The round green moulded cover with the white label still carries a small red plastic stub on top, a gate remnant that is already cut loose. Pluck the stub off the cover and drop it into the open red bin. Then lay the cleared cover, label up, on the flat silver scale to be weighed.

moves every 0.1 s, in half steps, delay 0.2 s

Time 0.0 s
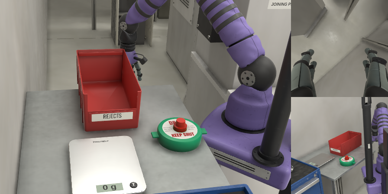C530 R492682595500600500447500415126t518426647i518574647m482574647r482426647e545563563

hold
R503490497500498500500t500506500i500494500m500494500r500506500
R505474498500496500500t500512500i500489500m500489500r500511500
R510450495500494500500t500511500i500489500m500489500r500511500
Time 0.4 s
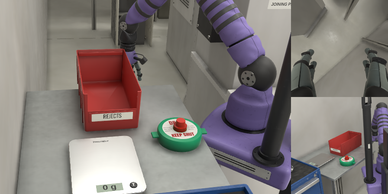C530 R492682594500600500447500415126t518427647i518573647m482573647r482427647e545564563

R514426490500492500500t500509499i500490499m500490499r500510499
R517408487500492500500t500506500i500489500m500489500r500511500
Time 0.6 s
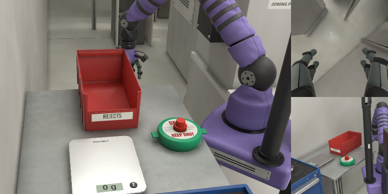C530 R493678594500600500449500414113t518436647i518565647m482565647r482435647e547562562

R521402489500492500500t500505500i500489500m500489500r500511500
R521400489500490500500t500505500i500488500m500488500r500512500
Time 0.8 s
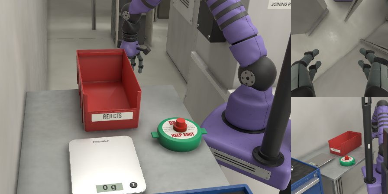C530 R495669593500600500452500412101t518441647i518558647m482558647r482442647e551557559

R520398486498490499500t500507500i500489500m500489500r500511500
R522398480499490497500t500508500i500489500m500489500r500511500
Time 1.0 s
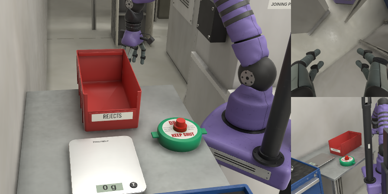C530 R497658592499600501455500411091t518444647i518551647m482551647r482449647e556552556

R522402474501490498500t500508500i500488500m500488500r500512500
R524406464500490500500t500509500i500488500m500488500r500512500
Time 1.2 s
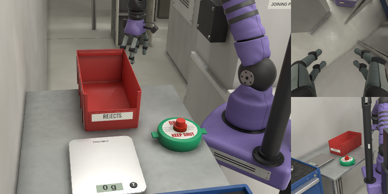C530 R500646590500600500458500409080t518449647i518544647m482544647r482456647e562547552

R525410456498492499500t500509500i500495500m500495500r500505500
R526418446498492499500t500509500i500495500m500495500r500505500
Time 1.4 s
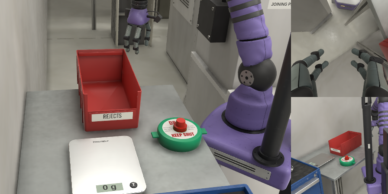C530 R502636586500600501462501408067t518454647i518537647m482537647r482463647e567543546

R526426435500490500500t500511500
R527434425500490500500t500504499i500491498m500491498r500509498
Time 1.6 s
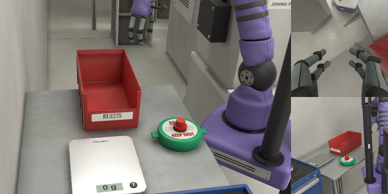C530 R505626581499600500465500406057t518460647i518534647m482534647r482466647e572540541

R526446416499490497500t500515497i500475493m500475493r500525493
R526460410499490497500t500501500i500499500m500499500r500501500
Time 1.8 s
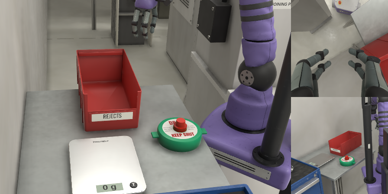C530 R508618573499600501469500405048t518467647i518531647m482531647r482469647e578537534

R525470403498490499500t500500501i500508502m500508502r500492502
R525480401498490499500
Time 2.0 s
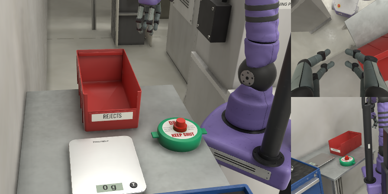C530 R511612564500600501472501404028t518473645i518517643m482517643r482483643e583535528

R524490400498492499500
R522496399500492500500
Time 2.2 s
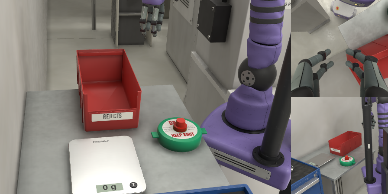C530 R514609552500600500476500403040t518470646i518526646m482526646r482474646e588534521

R522500397500490500500
R522504397498490499500
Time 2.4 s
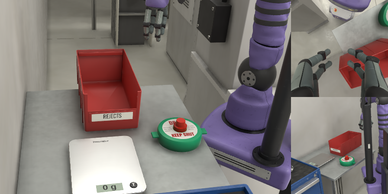C530 R516609541500600500479500402043t518470647i518529647m482529647r482471647e593534516

R520504399498490499500
R520504399498490499500
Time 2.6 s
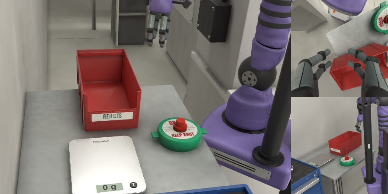C530 R519609530500600501483501401044t518470647i518530647m482530647r482470647e598534511

R522504397498490499500
R522504399500490500500
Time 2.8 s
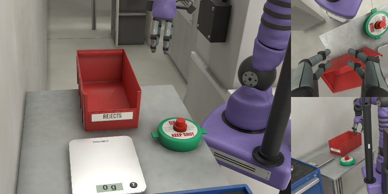C530 R521609518500600501487501401044t518470647i518530647m482530647r482470647e602534508

R520502399500492500500
R520506399498492499500
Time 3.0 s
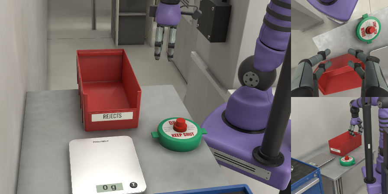C530 R524610507500600501490501400044t518470647i518530647m482530647r482470647e605535506

R522510399498490499500
R521518401498490499500
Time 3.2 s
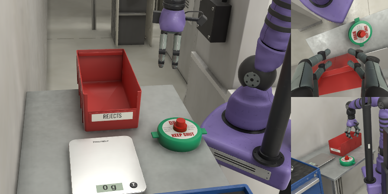C530 R526610495500600501493501400044t518470647i518530647m482530647r482470647e607535505

R520532405498490499500
R517550419498490499500
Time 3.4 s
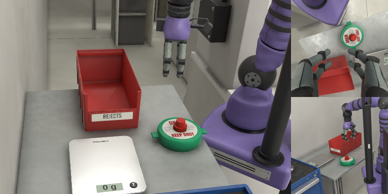C530 R528612484500600501497501400044t518470647i518530647m482530647r482470647e608535505

R512564438497490501500
R507562464497492501500
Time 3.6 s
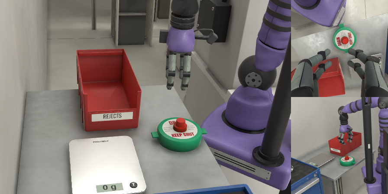C530 R531616474500600501501501400044t518470647i518530647m482530647r482470647e605535506

R504548484498494499500
R501528496500496500500
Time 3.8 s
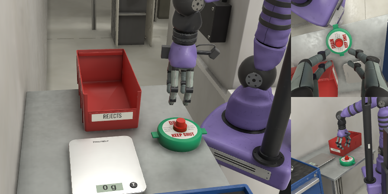C530 R532624468500600500505500400044t518470647i518530647m482530647r482470647e601534508

R500510500
hold
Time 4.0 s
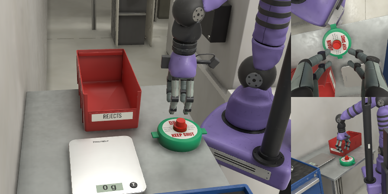C530 R532629467500600500507500400044t518470647i518530647m482530647r482470647e596534509

hold
R499502502
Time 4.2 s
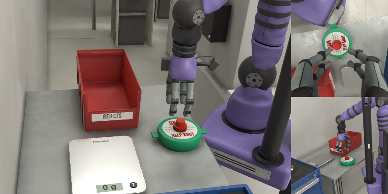C530 R532629467500600500507500400044t518470647i518530647m482530647r482470647e595534510

R497514508
R496528511498500499500
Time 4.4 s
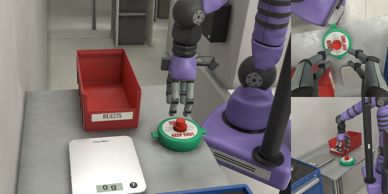C530 R532629467500600500507500400044t518470647i518530647m482530647r482470647e595534509

R496544511
R498554510t500503500i500497500m500497500r500503500
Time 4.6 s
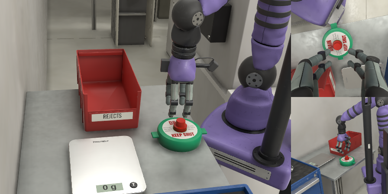C530 R532631468500600500507500400044t518470647i518530647m482530647r482470647e595534510

R498546506t500508500i500492500m500492500r500508500
R499530502t500512500i500488500m500488500r500512500
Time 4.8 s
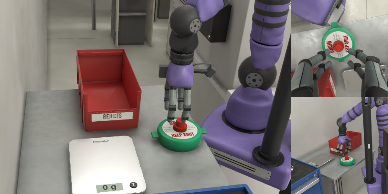C530 R531637469500600500507500400043t518470647i518530647m482530647r482470647e591534511

R500516500t500503500i500498500m500498500r500502500
Rt500506499i500492498m500492498r500508498
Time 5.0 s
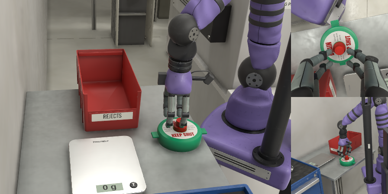C530 R531642469501600499507499400033t518476647i518525647m482525647r482475647e587534513

Rt500503500i500498500m500498500r500502500
Rt500505500i500496500m500496500r500504500
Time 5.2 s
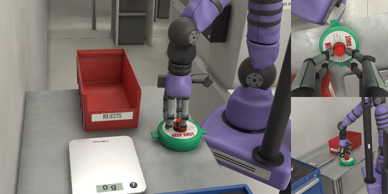C530 R531643469500600499507499400026t518479647i518522647m482522647r482478647e585534514

Rt500502499i500497499
Rt500508497i500487495m500489496r500511496
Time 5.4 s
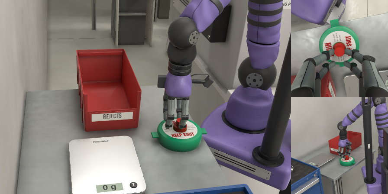C530 R531643469500600499507499400023t518481647i518520646m482518646r482481646e585534514

R500498500t500514494i500478491m500481492r500519492
R500484500t500516493i500476490m500480491r500520491
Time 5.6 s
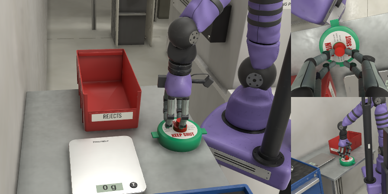C530 R531643469500600499507499400022t518481647i518520646m482517646r482483646e585534514

R499466502t500518493i500475490m500486494r500514494
R492440505m500489495r500511495
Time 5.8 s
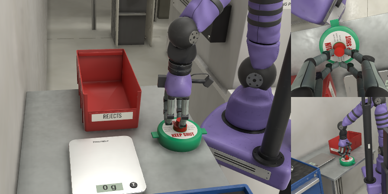C530 R531642469500600499507499400020t518482646i518518646m482506642r482494642e585534514

R480418514
R464414528i500476490
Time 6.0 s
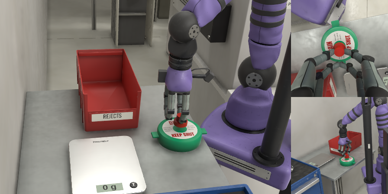C530 R531638470500600499507499400019t518482646i518518646m482506642r482494642e589534512

R448420538t500516494i500477491m500491496r500509496
R431438549t500515494i500479492m500492497r500508497
